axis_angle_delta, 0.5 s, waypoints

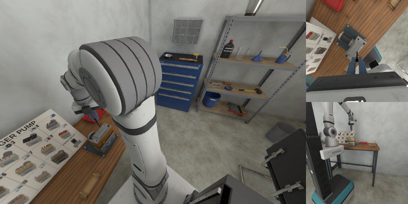R 455 0 1070, 0 -1 -100, -49 -87 0, 9. Base. Head -51 40. Camera -23 84 1496, 48 -59 -64, -77 -63 0

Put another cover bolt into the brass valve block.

position: -3.0 5.2 -2.3; rotation: 0.08 0.06 0.99 4.6; gripper: 0.0
base: 0.0 0.0 0.0
